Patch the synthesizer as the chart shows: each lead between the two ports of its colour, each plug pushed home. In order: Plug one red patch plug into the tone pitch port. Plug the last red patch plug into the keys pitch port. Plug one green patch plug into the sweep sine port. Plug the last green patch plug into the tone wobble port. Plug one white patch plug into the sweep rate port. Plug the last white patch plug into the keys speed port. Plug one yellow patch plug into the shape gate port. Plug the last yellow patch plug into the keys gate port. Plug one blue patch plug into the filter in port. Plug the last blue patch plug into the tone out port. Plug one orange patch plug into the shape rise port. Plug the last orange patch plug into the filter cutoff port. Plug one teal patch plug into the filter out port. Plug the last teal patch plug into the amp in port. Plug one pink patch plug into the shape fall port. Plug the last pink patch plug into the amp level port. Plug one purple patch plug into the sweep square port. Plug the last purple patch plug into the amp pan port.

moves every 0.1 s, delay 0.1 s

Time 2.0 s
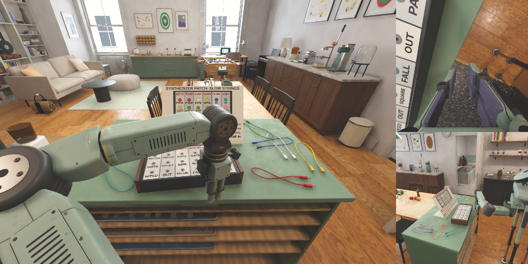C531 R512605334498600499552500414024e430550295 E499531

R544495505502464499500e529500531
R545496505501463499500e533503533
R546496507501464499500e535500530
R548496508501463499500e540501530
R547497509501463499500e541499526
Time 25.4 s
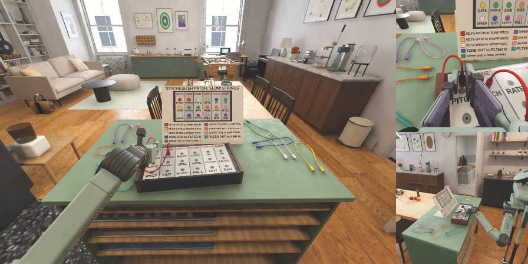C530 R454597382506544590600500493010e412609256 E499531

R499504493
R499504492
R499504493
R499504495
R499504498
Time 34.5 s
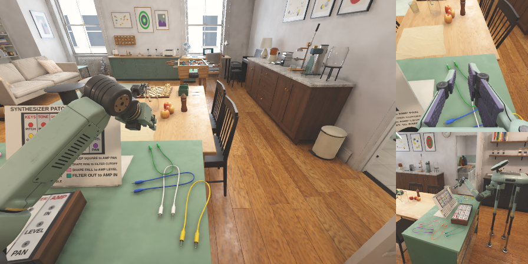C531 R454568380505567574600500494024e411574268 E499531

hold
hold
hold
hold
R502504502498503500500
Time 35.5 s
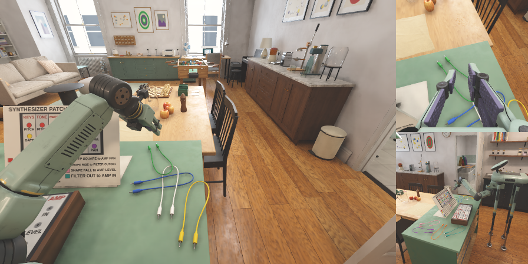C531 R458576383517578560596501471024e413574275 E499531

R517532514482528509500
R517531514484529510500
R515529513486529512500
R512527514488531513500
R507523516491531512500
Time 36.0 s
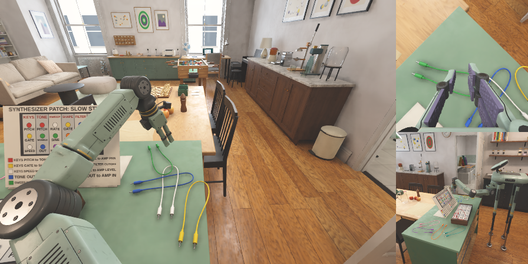C531 R466593391523595521567500426024e425571296 E499531

R503521517493532511500
R499518518496533511500
R496515518498534510500
R492512518499534509500
R489510518500535508500
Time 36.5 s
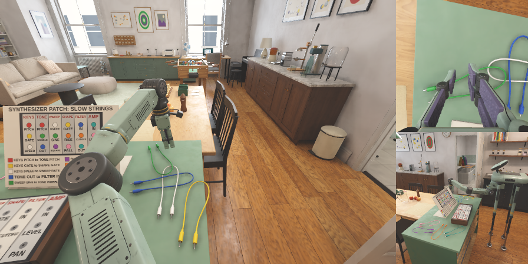C531 R466603400510599501513500401024e441568313 E499531

R487507516501535507500
R486504515502535505500
R485502513503534504500
R484501513503535503500
R483500512502536503500
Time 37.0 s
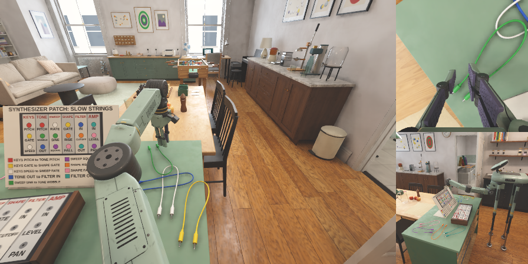C531 R459606408500600500450500413024e451566320 E499531

R482499511502534502500
R484498509502531501500
R485497507501527501500
R490498505501520501500
R493499504501513501500
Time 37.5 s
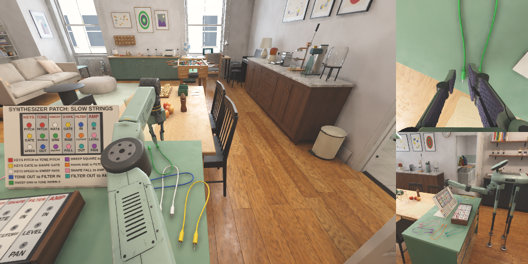C531 R451605413499600502412500453024e457565323 E499531

hold
R499499501500502500500
R500500500
hold
hold
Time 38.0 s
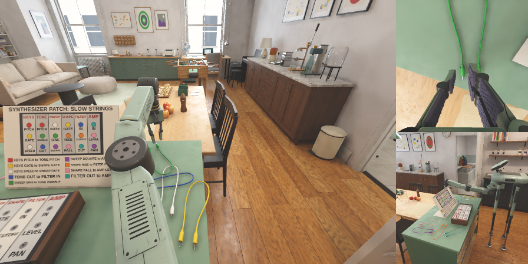C531 R450605413499600503408500461024e459564324 E499531

R500507501500499500500
R499516501500498500500
R498524502500498501500
R498526502500498501500
R500520501
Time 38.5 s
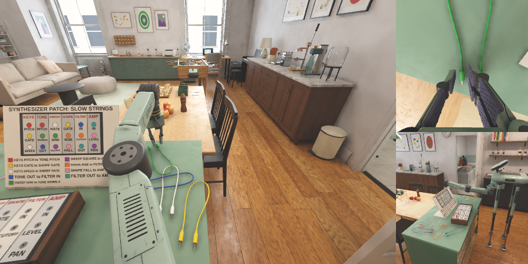C531 R449612414498600503409499459024e457567324 E499531

R500513500
R500505500
hold
hold
R500500500500500499476
hold
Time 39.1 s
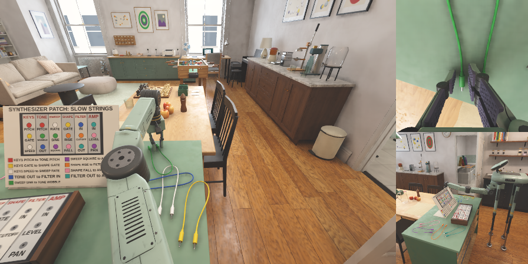C531 R449617414498600503409499458024e455570323 E499531

R500500500500500500500
hold
hold
hold
hold
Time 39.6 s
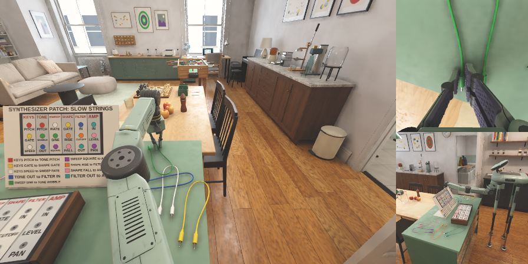C531 R449617414498600503409500458011e455571323 E499531

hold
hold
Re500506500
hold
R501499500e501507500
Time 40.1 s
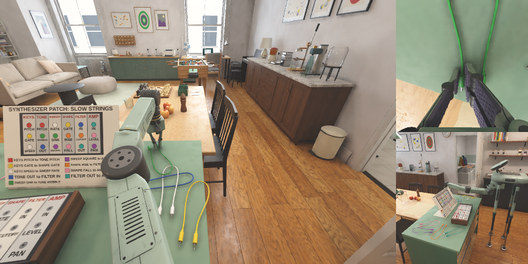C531 R449617414498600503409500458010e455571323 E499531

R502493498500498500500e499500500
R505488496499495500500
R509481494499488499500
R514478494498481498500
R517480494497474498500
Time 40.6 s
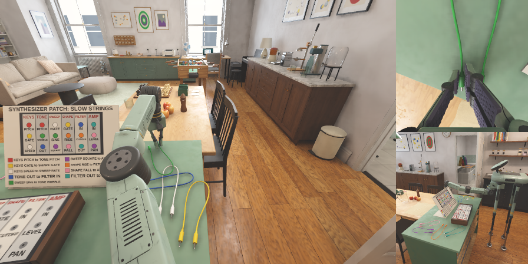C531 R451612413499600502413500450010e455571323 E499531

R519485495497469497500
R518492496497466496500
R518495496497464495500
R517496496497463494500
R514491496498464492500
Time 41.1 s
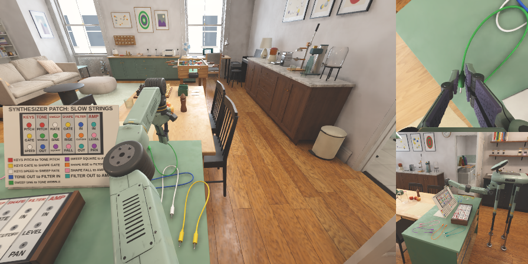C531 R461605410505600498454501411012e458568324 E499531

R510482493499465490500
R507472490499466488500
R503461487500469486500e477500485
R499453485502473485500e474500481
R496447483504475484500
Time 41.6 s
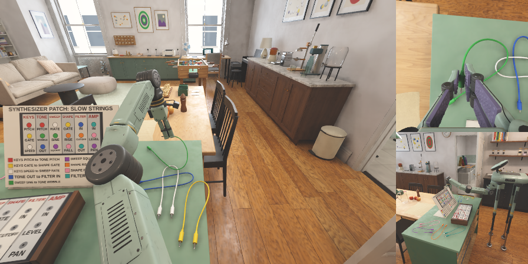C531 R466593406523597505515501401011e449567319 E499531

R494444482505477485500
R494443483506477486500
R493442483508477486500
R494443485510478486500
R494442487511478487500e481495478
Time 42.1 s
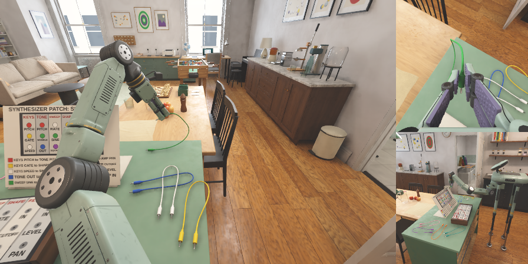C531 R463563397541586530557501418011e434564306 E499531

R494440490512478487500
R495442492513480488500
R496443490514480489500
R495444485515479491500
R494452475514479494500
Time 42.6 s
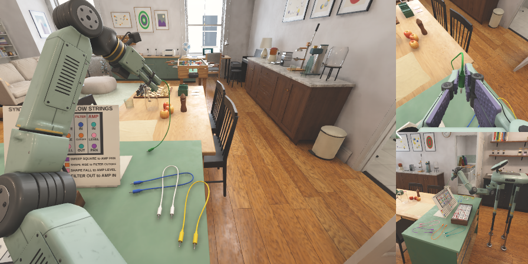C531 R460532391540566564585500447011e426560294 E499531

R494459466512478495500e484494468
R493469456509479496500
R492477449506479498500
R490485445503480499500
R490491443502481500500
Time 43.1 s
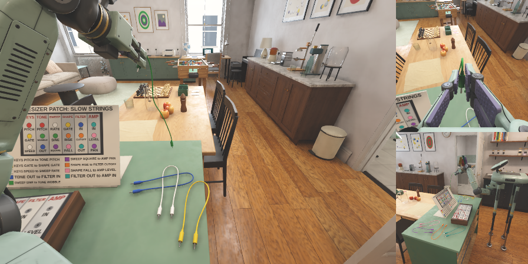C531 R457512371514548586599500484011e417556276 E499531

R489496443500482500500e493492461
R488498443500483500500
R488500447499484500500
R488502450499485500500
R489503455499487500500
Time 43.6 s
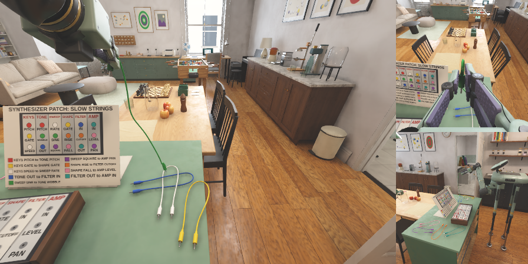C531 R451509341485545588599500517011e414551254 E499531

R489503459499488500500
R489503462499489500500
R490504462499489500500e502499477
R490505463499490499500e502501479
R490504465499490499500e500503486
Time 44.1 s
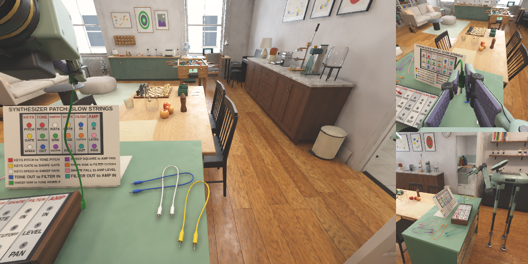C530 R445510318466544583592500538011e414550238 E499531

R493502478499494500500e500501496
hold
R499501500
R500501501499500500500
hold
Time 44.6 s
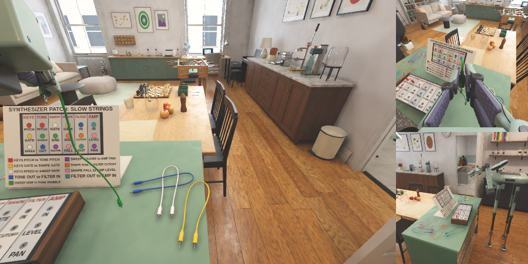C531 R442511309458545579588500547011e414551234 E499531

R500500500
hold
hold
R499504500
R497511500
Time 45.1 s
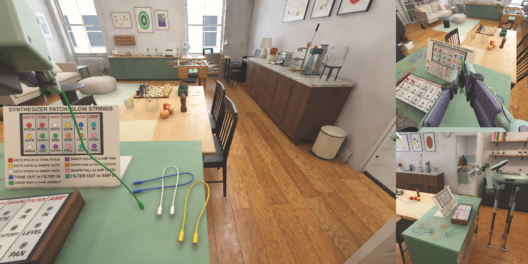C531 R442512309458546579588500547011e414551234 E499531

R492520500
R487528500e493528490
R479533501500501499500e494536479
R471534500e499538463
R462530500500502500500e506535453
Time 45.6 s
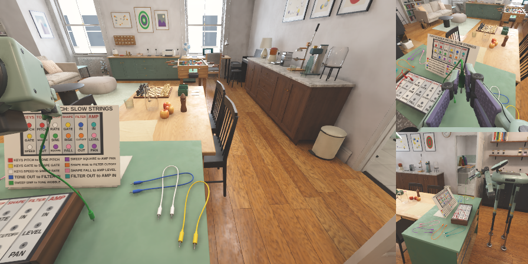C531 R437523309459545579589500546011e411563229 E499531

R455525500e507535460
R452520499
R449519500
R450520500
R452522499499499500500
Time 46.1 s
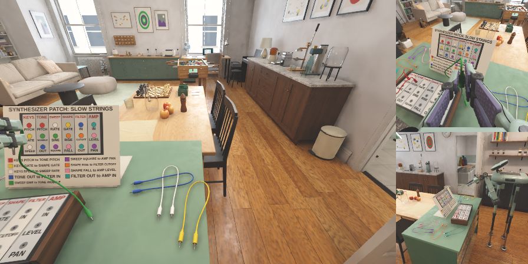C531 R413537309461546580590500544011e413582214 E499531

R452525499499498500500
R452528499
R452529499500498500500
R453527499500497500500
R452527499500497500500
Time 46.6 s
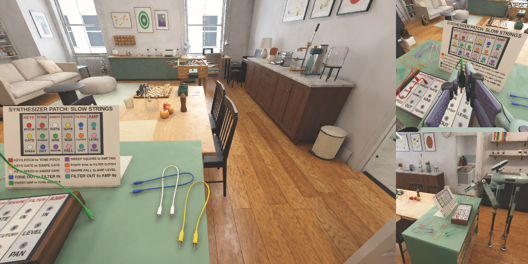C531 R388550309459546579589500546011e415598213 E499531

R453527499501497501500
R453528500501497501500
R455529501500497500500
R459533502500497500500
R465537501500497501500
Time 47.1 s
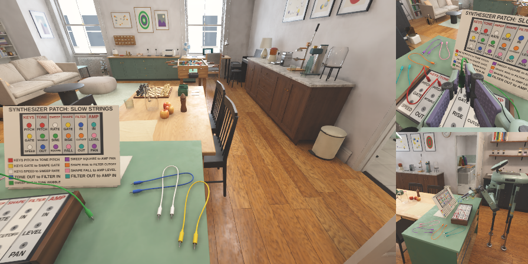C531 R363565309456546577587500550011e417609215 E499531

R473539499500497501500
R481541497
R490536496
R496532495500499500500
R500523496
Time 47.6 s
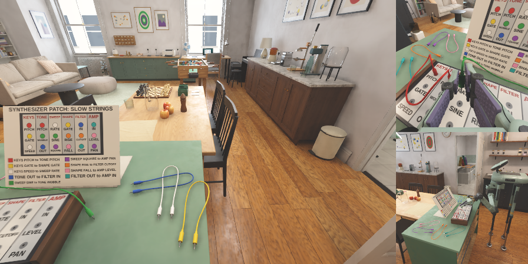C531 R350586309453546576585500553011e422622215 E499531

R501515497
R500508498
R500503499
hold
hold
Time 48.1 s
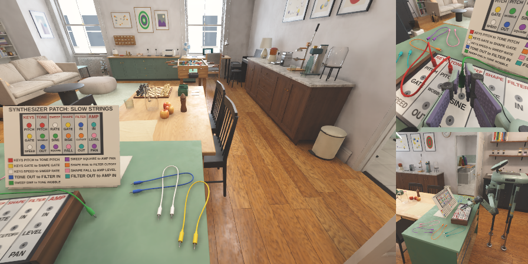C531 R350593307452546575585500553011e425628215 E499531

R501504498
R502507497
R502508498
R501507499
R500506499
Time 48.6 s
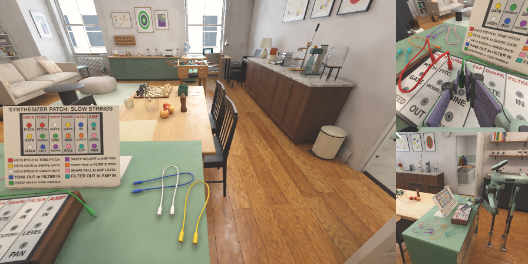C531 R351596306452546575585500553011e427630214 E499531

R500506499
R502504497
R503501496
R503501495
R503501494
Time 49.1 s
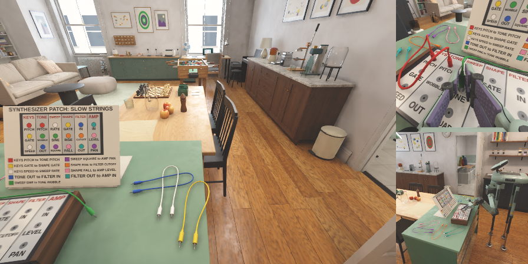C531 R352597305452545575585500553011e429632214 E499531

R503501495
R502502496e502506504
hold
R500503500499500499500
R500503501494500496500
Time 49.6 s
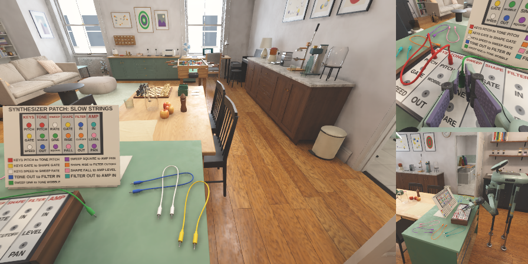C531 R353597303452545576585500553011e429634214 E499531

R499503501489500493500
R499502501486500491500
R500501500487500492500
R500500500492500495500
hold
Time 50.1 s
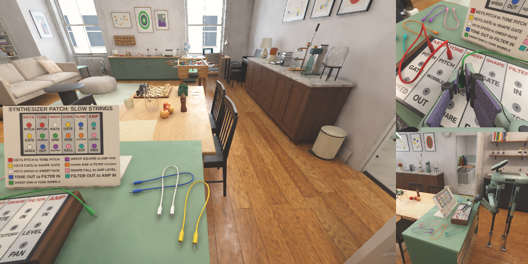C531 R352598304459563565585500553011e422622215 E499531

hold
hold
R500503500
R500506500
R500507500
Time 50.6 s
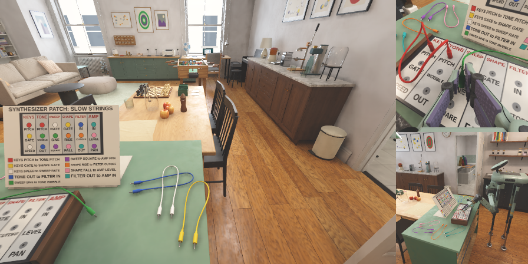C531 R352598304459564565585500553011e421621215 E499531

R501508499
R501508499
hold
R500501499
R501498499
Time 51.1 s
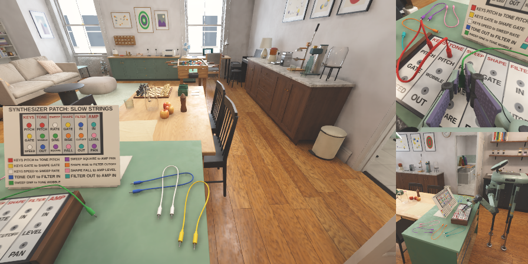C530 R352600304459563566585500553011e422623215 E499531

R501497499
hold
hold
hold
R500504500
R500507500
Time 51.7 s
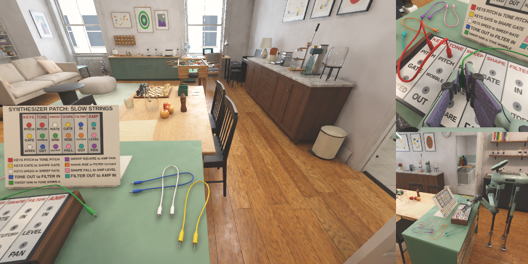C531 R352599304459564565585500553011e422621215 E499531

R499508500
R499509500
R499511500
hold
R499507501
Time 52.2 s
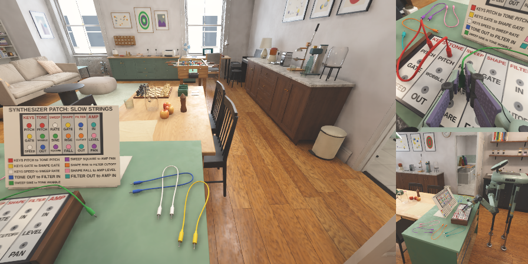C530 R352600304458563566585500553011e422623215 E499531

R499503501
R499502501
hold
hold
R500500500500500500500
hold
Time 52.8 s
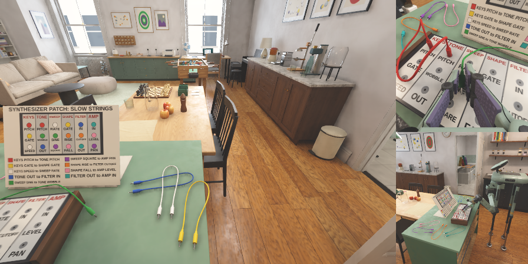C531 R353599304459564565585500553011e422622215 E499531

hold
hold
R500500500500500500514
R500500500500500500513
hold
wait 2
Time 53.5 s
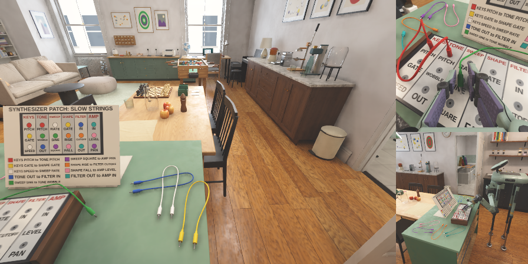C531 R352599304459564565585500553024e422622215 E499531

hold
hold
R499499500
R498497500
hold
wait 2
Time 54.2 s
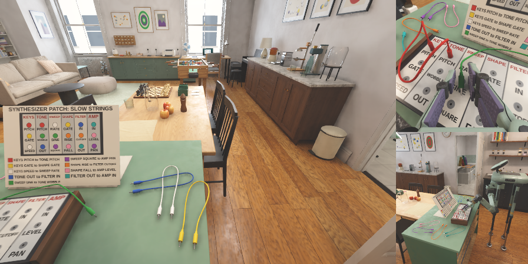C531 R352599304459564565585500553024e421621215 E499531

R500501500500500500476
hold
R500500500
hold
hold
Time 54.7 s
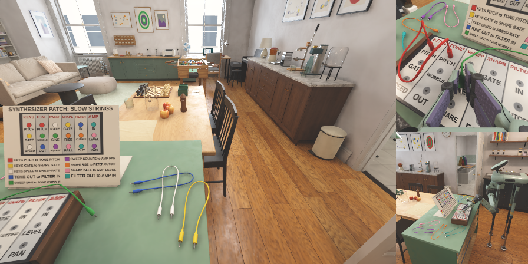C531 R352599304459564565585500553010e422621215 E499531

hold
hold
hold
hold
hold
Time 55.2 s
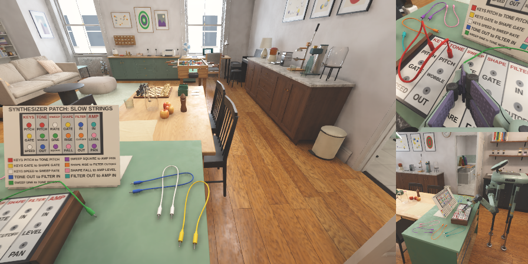C531 R352599304459564565585500553000e422621215 E499531

hold
hold
hold
R500500500500500500524
hold
hold
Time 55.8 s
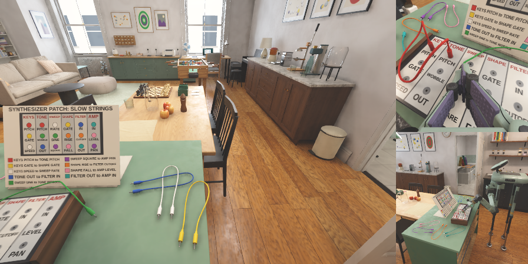C531 R352599304459564565585500553000e422621215 E499531

hold
hold
hold
R500499499
R502494496499500499500
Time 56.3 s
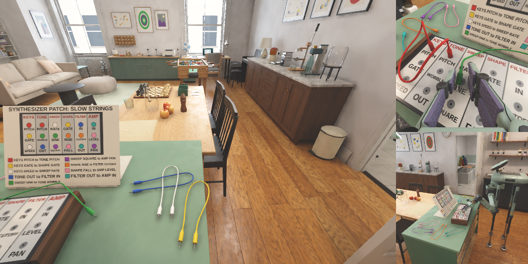C531 R352599304459564565585500553024e422621215 E499531

R504488493498500498500
R505481493493500496500
R503475495488500493500
R501475499481500488500
R499480503476499484500e477419520
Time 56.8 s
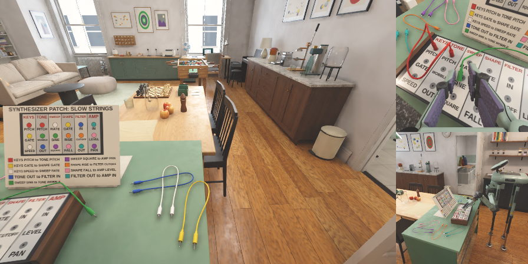C531 R354591301463572559585500553024e417610215 E499531

R498490506472499482500
R496498506470499481500e490412540
R496505506473499483500e498425543
R496504501478498486500e502446547
R499503501484499490500e503466541
